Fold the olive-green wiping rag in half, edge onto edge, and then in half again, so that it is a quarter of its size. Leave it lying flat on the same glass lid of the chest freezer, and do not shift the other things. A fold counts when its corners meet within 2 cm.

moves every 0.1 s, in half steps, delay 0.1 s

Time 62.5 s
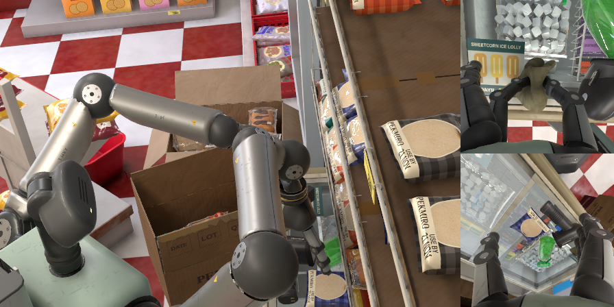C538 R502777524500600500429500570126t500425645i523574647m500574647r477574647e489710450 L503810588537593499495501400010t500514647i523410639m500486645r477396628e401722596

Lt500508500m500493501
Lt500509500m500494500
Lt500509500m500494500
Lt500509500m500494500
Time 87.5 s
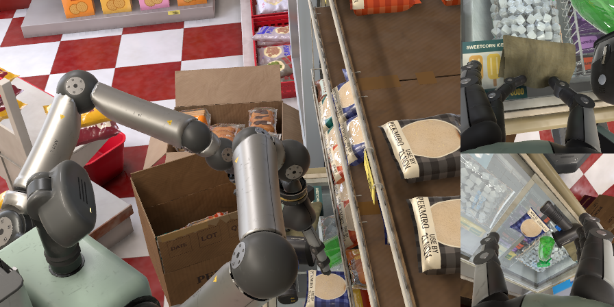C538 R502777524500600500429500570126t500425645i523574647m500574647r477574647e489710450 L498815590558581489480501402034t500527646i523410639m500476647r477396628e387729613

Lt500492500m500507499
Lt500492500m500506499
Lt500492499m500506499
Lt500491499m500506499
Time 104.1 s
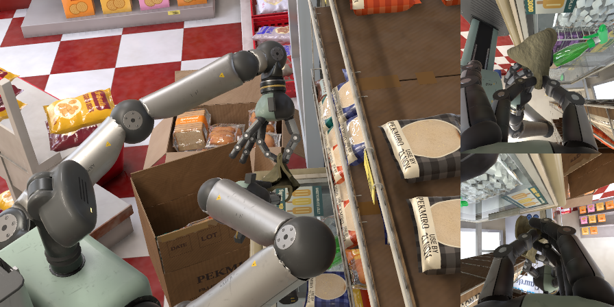C538 R488790581531558575407500538000t500493645i523497644m500510650r477497645e504722470 L497775599501574433599489490004t500514646i523410639m500493644r477396628e417743598

R490530492 L495492503e503514505
R492528498t500511495 L497492503
R494524501m500486494 L497492505
R496518501 L496494501
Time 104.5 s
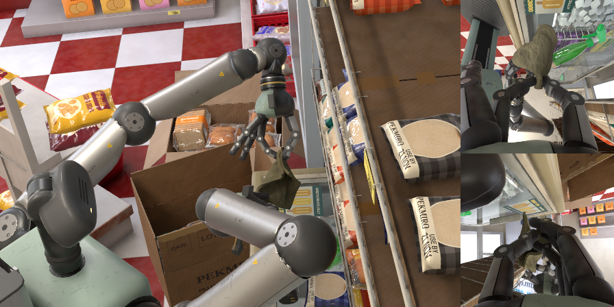C538 R486796579531558575407501538000t500494645i523497644m500510650r477497645e505723472 L498774600501574433599490490004t500514646i523410639m500493644r477396628e417744598

R496510501 L494494499
hold
hold
hold
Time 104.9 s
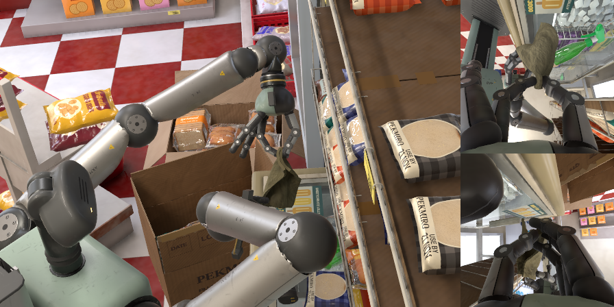C538 R486799580531558575407501538000t500494645i523497644m500511650r477497645e505723474 L498773601501574433599490490004t500514646i523410639m500493644r477396628e418745598

hold
hold
hold
hold
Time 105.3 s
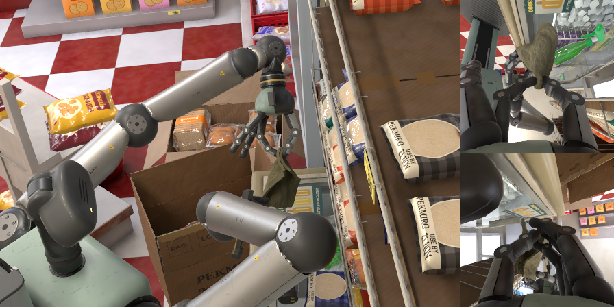C538 R486799580531558575407501538000t500494645i523497644m500511650r477497645e505723474 L498773601501574433599490490004t500514646i523410639m500493644r477396628e418745598

hold
hold
hold
hold
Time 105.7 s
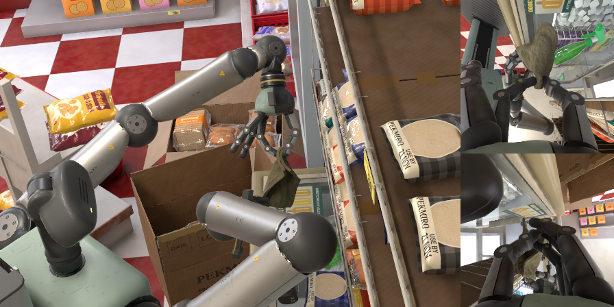C538 R486799580531558575407501538000t500494645i523497644m500511650r477497645e505723474 L498773601501574433599490490004t500514646i523410639m500493644r477396628e418745598

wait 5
Rt500509496i500501500m500487495
Rt500502498i500507501m500493496r500507501
Rt500492500i500516502m500502497r500516502
Rt500487500i500516502m500506497
Rt500486501i500515502m500507498r500515502
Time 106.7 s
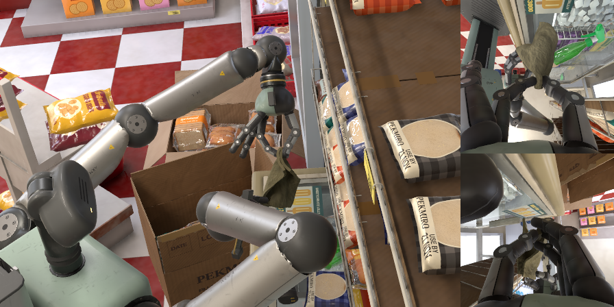C538 R486799580531558575407501538000t500493644i523502645m500511649r477502645e505723474 L498773601501574433599490490004t500514646i523410639m500493644r477396628e418745598

Rm500506499r500509501
Rt500496500m500503500
hold
hold
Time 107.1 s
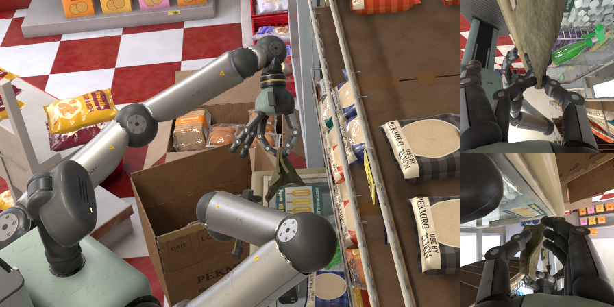C538 R486799580531558575407501538019t500481645i523516647m500517646r477516647e505723474 L498773601501574433599489490004t500514646i523410639m500493644r477396628e418745598

hold
hold
hold
hold
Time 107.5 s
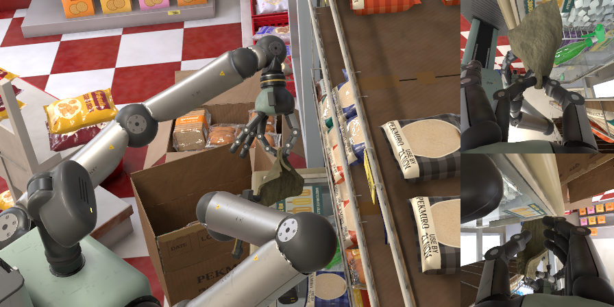C538 R486799580531558575407501538019t500481645i523517647m500518647r477517647e505723474 L498773601501574433599489490004t500514646i523410639m500493644r477396628e418745598

hold
hold
hold
hold
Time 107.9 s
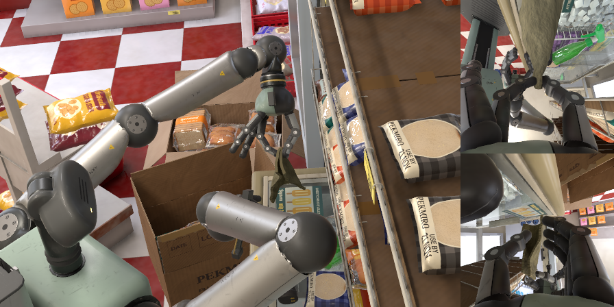C538 R486799580531558575407501538018t500481645i523517647m500518647r477517647e505723474 L498773601501574433599489490004t500514646i523410639m500493644r477396628e418745598

hold
hold
hold
hold
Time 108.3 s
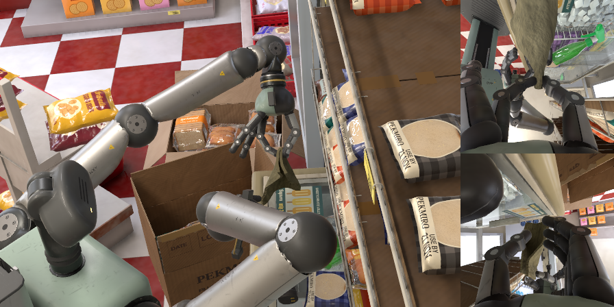C538 R486799580531558575407501538018t500481645i523517647m500518647r477517647e505723474 L498773601501574433599490490004t500514646i523410639m500493644r477396628e418745598

hold
hold
hold
hold
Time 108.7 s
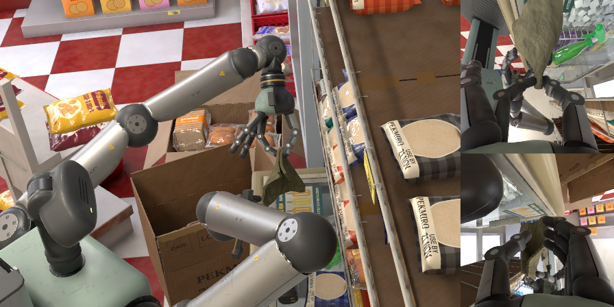C538 R486799580531558575407501538018t500481645i523517647m500518647r477517647e505723474 L498773601501574433599490490004t500514646i523410639m500493644r477396628e418745598

hold
hold
hold
hold
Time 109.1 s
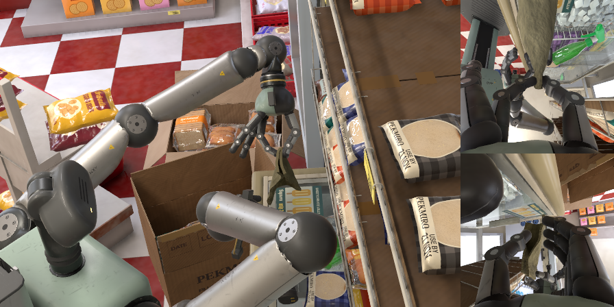C538 R486799580531558575407501538018t500481645i523517647m500518647r477517647e505723474 L498773601501574433599489490004t500514646i523410639m500493644r477396628e418745598

hold
hold
hold
hold
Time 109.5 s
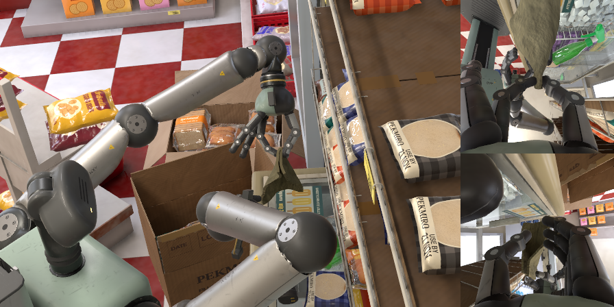C538 R486799580531558575407501538018t500481645i523517647m500518647r477517647e505723474 L498773601501574433599490490004t500514646i523410639m500493644r477396628e418745598

hold
hold
hold
hold
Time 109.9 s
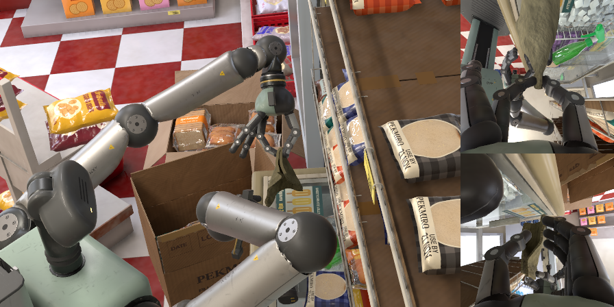C538 R486799580531558575407501538018t500481645i523517647m500518647r477517647e505723474 L498773601501574433599490490004t500514646i523410639m500493644r477396628e418745598

hold
hold
hold
hold
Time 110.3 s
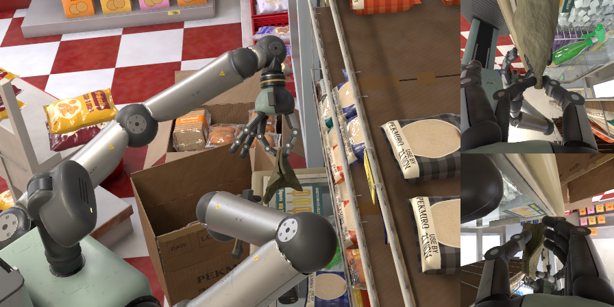C538 R486799580531558575407501538018t500481645i523517647m500518647r477517647e505723474 L498773601501574433599489490004t500514646i523410639m500493644r477396628e418745598

hold
hold
hold
hold
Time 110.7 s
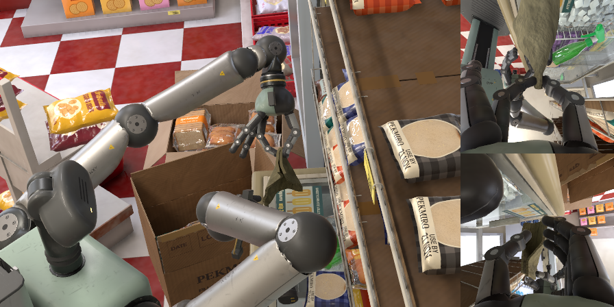C538 R486799580531558575407501538018t500481645i523517647m500518647r477517647e505723474 L498773601501574433599490490004t500514646i523410639m500493644r477396628e418745598

hold
hold
hold
hold
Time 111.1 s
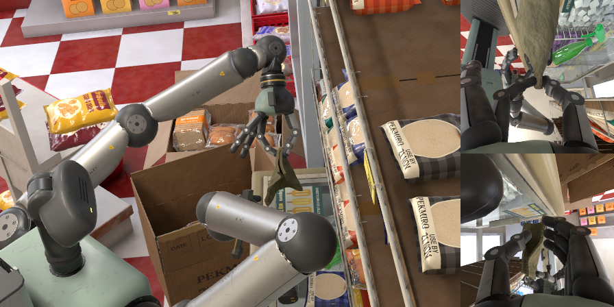C538 R486799580531558575407501538018t500481645i523517647m500518647r477517647e505723474 L498773601501574433599490490004t500514646i523410639m500493644r477396628e418745598

hold
hold
R499478494
R501456488e499496465
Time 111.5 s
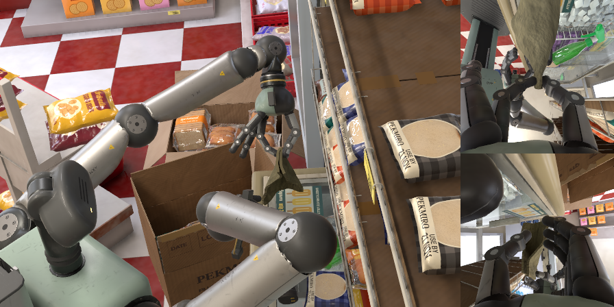C538 R486799580531558575407501538018t500481645i523517647m500518647r477517647e505723474 L498773601501574433599490490004t500514646i523410639m500493644r477396628e418745598

R500434480e497494448
R503424470
R509432451493500503500
R513446433487500505500 L497500497502500498500
